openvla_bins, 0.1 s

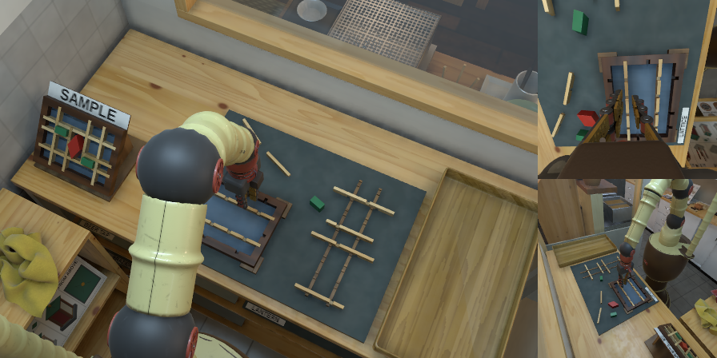R -57 49 1387, 2 43 90, -45 81 -37, 18. Camera 1352, -2 -45 -89

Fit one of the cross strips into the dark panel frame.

148 138 122 128 128 128 43
